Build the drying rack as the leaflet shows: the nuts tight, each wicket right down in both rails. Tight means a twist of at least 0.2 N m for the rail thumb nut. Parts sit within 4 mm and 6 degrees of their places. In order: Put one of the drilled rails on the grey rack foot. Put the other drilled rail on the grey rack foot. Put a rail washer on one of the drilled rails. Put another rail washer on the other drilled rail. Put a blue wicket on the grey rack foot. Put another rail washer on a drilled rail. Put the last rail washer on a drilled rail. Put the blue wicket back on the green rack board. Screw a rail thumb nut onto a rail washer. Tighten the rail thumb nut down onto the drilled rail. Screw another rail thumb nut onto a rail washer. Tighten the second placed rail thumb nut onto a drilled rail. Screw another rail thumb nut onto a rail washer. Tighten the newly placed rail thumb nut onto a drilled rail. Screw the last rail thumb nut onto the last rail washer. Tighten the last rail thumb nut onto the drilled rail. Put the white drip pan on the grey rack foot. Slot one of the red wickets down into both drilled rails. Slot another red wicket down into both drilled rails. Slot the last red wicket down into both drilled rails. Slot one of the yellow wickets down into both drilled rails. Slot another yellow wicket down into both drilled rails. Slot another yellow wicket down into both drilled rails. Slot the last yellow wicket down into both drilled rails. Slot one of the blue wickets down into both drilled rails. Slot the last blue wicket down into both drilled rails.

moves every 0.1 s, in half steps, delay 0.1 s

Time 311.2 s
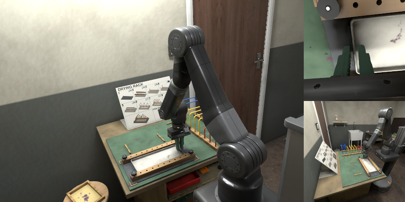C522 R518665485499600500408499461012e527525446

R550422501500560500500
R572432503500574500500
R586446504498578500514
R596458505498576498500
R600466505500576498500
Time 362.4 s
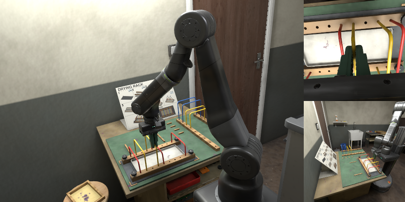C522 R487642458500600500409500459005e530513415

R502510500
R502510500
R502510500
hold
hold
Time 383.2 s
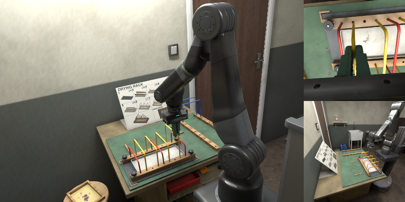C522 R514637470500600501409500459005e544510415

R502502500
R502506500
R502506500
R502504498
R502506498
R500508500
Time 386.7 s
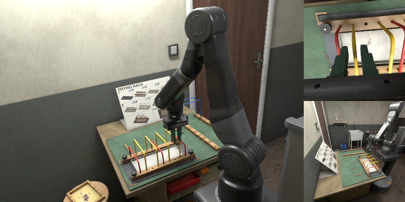C522 R514645470500600501409500459020e539512420

hold
hold
hold
hold
R502470500500504500500
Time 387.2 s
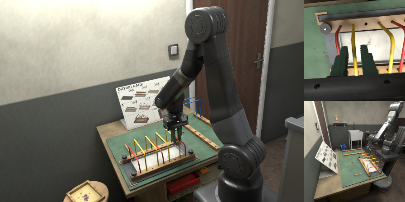C522 R514645470500600501409500459020e539512420

R502438502500508500500
R503408508500518500500
R506390522500528500500
R513394547500538500500
R519410573500544500500
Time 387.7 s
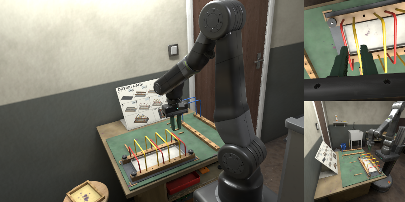C522 R515626473500600501404500471020e549508410

R525442600498548500500
R530474614498548500506
R532494620500548498500
R534500621502546498500
R532502622502546500500
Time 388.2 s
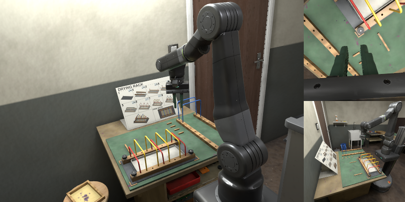C522 R522612500500600500401500515020e547510422

R532502622500546500500
R532502622500546500500
R532502620502546500500
R532504620502546498500
R530510618502548498500
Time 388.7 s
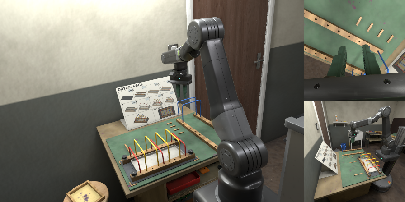C522 R530612534500600499417500556026e544521448

R527534610502554500500
R524554594502558500500
R516560557502546500500
R506554522502528500500
R500530502502514500500
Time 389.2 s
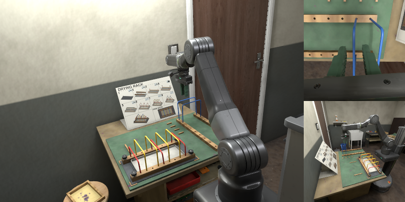C522 R537623561500600499453501588026e543539471

R498510498
hold
hold
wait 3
R498498496
hold
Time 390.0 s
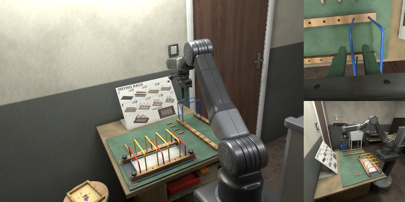C522 R537627562500600500459500591026e543540473

hold
R500498498
hold
R500510498
R500530498
R500544498
R502546498
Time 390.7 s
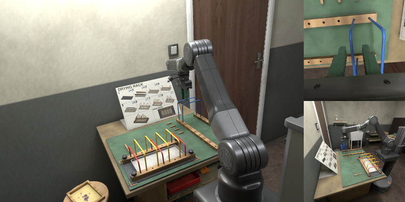C522 R537630562500600500459500591026e542541473

R502534498
R500518498
R500506498
hold
hold
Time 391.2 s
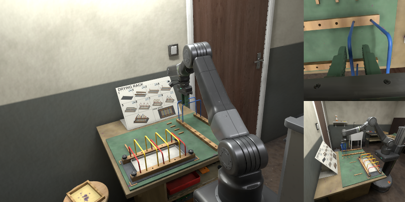C522 R537638562500600500459500591026e542544476

R498498498500500500474
hold
hold
hold
hold
hold
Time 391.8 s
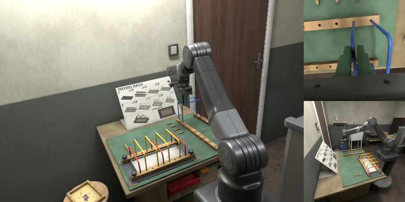C522 R537638562500600500459501591005e542544476

hold
hold
R500470500
R500438498
R498406494502498500500
R495386490500496500500
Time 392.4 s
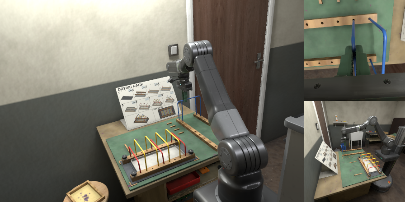C522 R537629562500600500458500591005e542542474

R487376479500492500500
R482380467500486500500
R472394446500478498500
R461412427500470498500
R450444408500462500500
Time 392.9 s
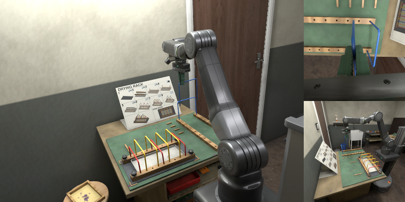C522 R533601554500600500448500586005e543531462

R445474394498456500500
R442492388498454500500
R442498388500454500500
R442500388500454500500
R442498388498454500500
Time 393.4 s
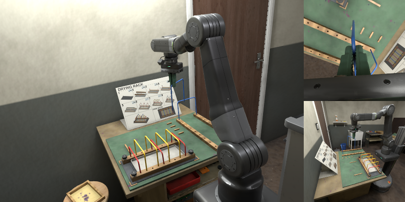C522 R516593523501600501416500554005e542517438

R441496390498454500500
R441496390500454500500
R442498388500454500500
R444498386498454502500
R444498386498454502500
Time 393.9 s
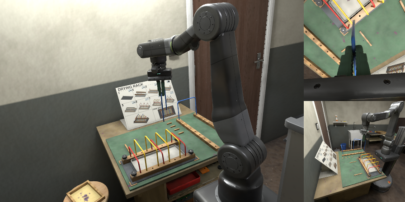C522 R499593492501600501401501512005e545510417

R441500390500454500500
R441514394500454500500
R445534400498458500500
R456566417498466502500
R468594438500474502500
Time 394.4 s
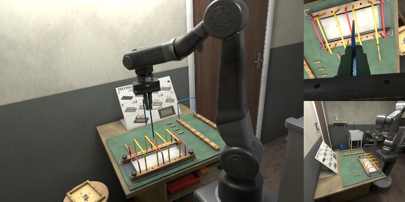C522 R484599462501600501405501470005e549507405

R479612460500484502500
R488614477498492500500
R495594492500496500500
R498566498
R502534500
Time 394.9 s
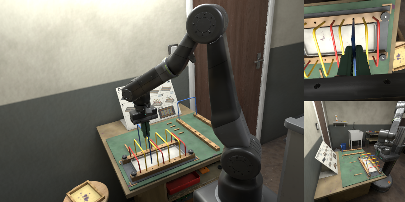C522 R479627454501600501409501458005e537510408

R502512500
hold
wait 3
R502498502
R504498502
hold
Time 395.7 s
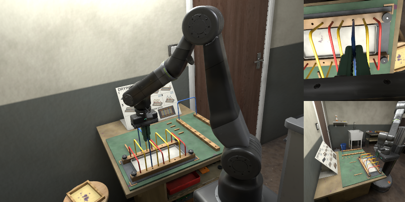C522 R480630454501600501409501459005e534511410

hold
hold
R502502500
R502504500498500502500
R502506500
R502506500
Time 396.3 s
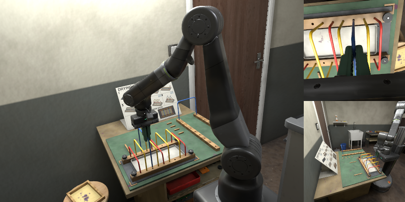C522 R480630455500600500409500459005e534511410

R502506500
R502508500
R502510500
R502510500
R500508498
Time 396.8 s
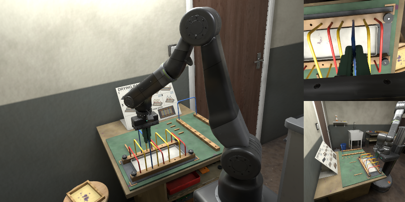C522 R480633455500600500409500459005e533511411

R500508498
R500510498
R500510500
R500510500
R500510500
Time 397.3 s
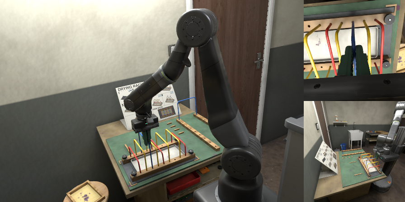C522 R480636455500600500409500459005e531512412

R500506498
hold
R502502500
hold
hold
R502498500
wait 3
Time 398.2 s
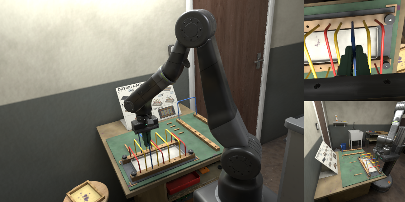C522 R479637455500600500409500459005e530512412

R500500500500500500515
hold
hold
R502500500
hold
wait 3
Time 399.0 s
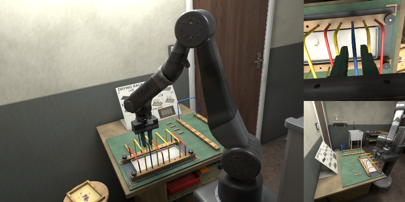C522 R479637455500600500409500459020e530513412

R504472500500504500500
R506440504500510500500
R513414521500524500500
R521404542500536500500
R533418570500540500500
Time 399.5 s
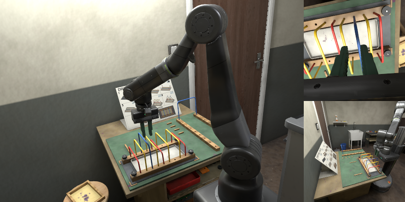C522 R481623458500600500404500471020e537510409

R546446595500542500506
R551474610500538498500
R552490614500534498500
R552498616500534500500
R554502614502534500500
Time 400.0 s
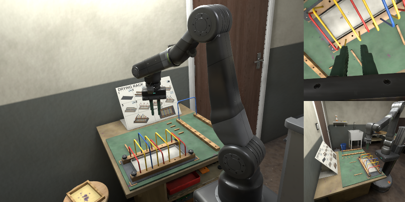C522 R493612486500600499400500507023e541510416

R554502614502534498500
R552500616502534498500
R552500616502534498500
R554500616500532500500
R554500614500532500500
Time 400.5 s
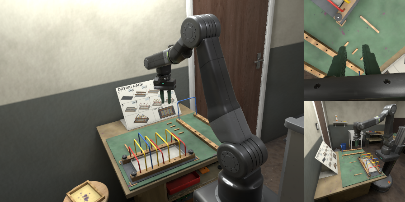C522 R508612518500600500408500539026e537516435

R552500614502534500500
R552500614502534500500
R552500614502534498500
R552504612502534498500
R551510610502536500500
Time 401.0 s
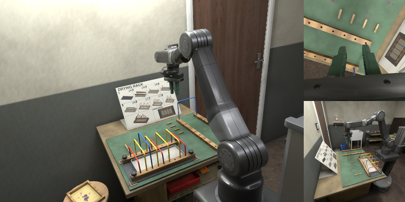C522 R522612550500600499425501566026e538529459

R549532602502544500500
R542554587500548500500
R524560554500538500500
R509554521502526500500
R500528502
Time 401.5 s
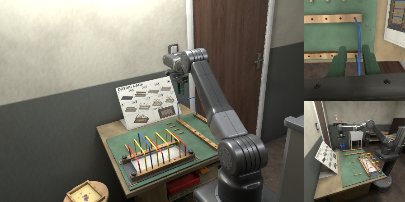C522 R533624573500600499455501589026e540550481

R498508496502504500500
hold
hold
R500498498
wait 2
R498498496
hold
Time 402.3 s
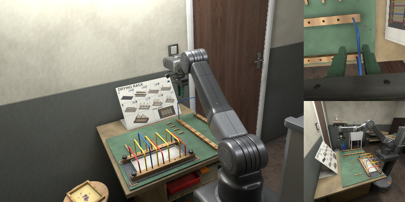C522 R533627573500600500459500591026e540551481

hold
hold
R498518502
R496540504500500498500
R496546504
